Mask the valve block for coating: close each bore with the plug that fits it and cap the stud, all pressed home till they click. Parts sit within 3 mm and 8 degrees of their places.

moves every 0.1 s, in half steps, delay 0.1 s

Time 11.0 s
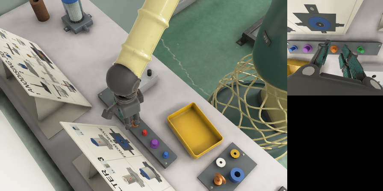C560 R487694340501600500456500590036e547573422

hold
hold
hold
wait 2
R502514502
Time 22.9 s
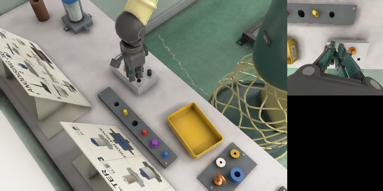C560 R490688381500600500456500590011e552556452

hold
hold
hold
R500500500
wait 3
R500504500
R500506500
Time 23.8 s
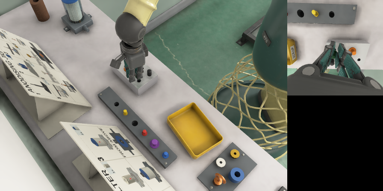C560 R490688381500600500456500590011e552556452

R500510498
R500510498
R500512500
R500512500
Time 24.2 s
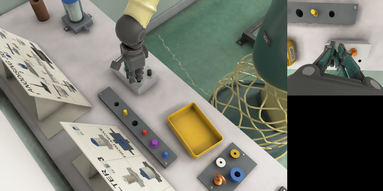C560 R490691381500600500456500590011e551557451

R500512500
R500510500
R500510500
R500510500
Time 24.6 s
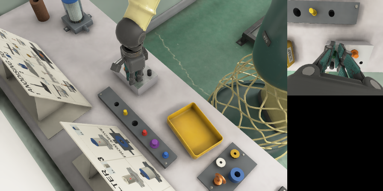C560 R490693381500600500456500590011e550558450

R500512500
R500512500
R500510500
R500512500
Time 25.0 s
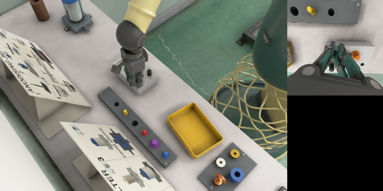C560 R490695381500600500456500590011e549559449

R500518498
R500500500
hold
hold
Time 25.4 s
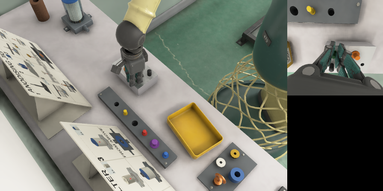C560 R490695381500600500456500590011e549559449

hold
hold
hold
R500502498500500500514
R500502498500502500509
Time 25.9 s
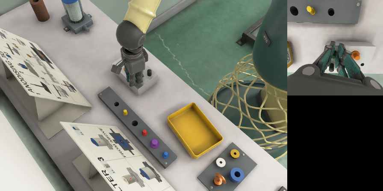C560 R490695381500600500456500590015e549559449

hold
hold
R502492500
R500470500
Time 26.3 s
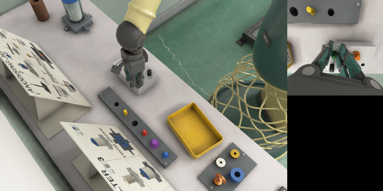C560 R490695381500600500456500590020e550558449

R500452492
R505446466500502500500
R508458438500504500515
R508482414500504500500
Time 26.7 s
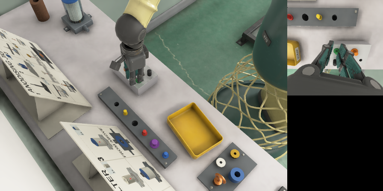C560 R491685374500600500458500591022e554555447

R509502400500504500500e498526432
R511510396500504500500e496532426
R515510394500506500500e502532424
R517508392500506500500
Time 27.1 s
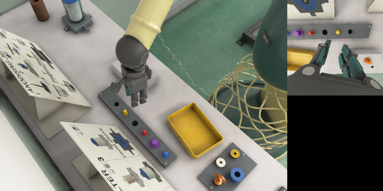C560 R493686351500600501461500592035e554562430

R513512398e488542442
R508522420498504500500e477544463
R505526446498506500500e475540479
R505526470e476530495
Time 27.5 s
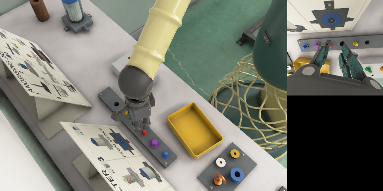C560 R495690333501600501465499594035e550571420

R504522486e482520502
R502516498e490510504
R500508500e496504502
Re498500500
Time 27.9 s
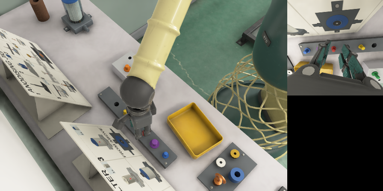C560 R496693331500600500465500594035e548574420

hold
hold
hold
hold
R500514498
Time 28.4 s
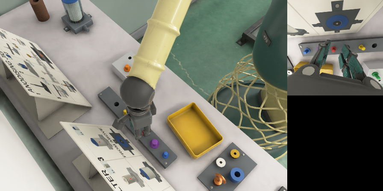C560 R496694331500600500465500594035e548574420

R500528496
R500536496e480524501
R498534498e472528511
R498524500e480520509
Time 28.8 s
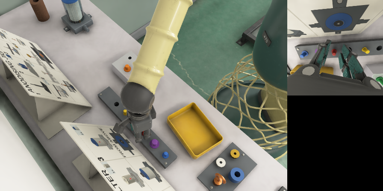C560 R496701330501600500465500594035e544579420

R500514500e490510502
Re498502500
R500502500
hold
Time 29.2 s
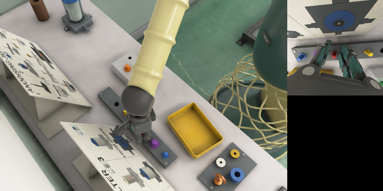C560 R496702330500600500465500594035e543580420

R500500500500502500464
hold
hold
hold
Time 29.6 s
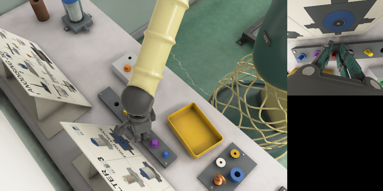C560 R496702330500600500466500594011e543580420

hold
hold
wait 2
R500476500
R500450502
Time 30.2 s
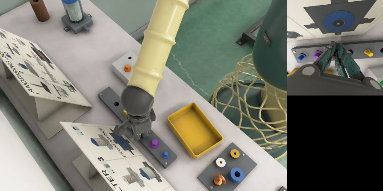C560 R496702330501600500466500594010e543579420

R500426510
R499416524e515458540
R497432554e508454560
R496460586e504454574
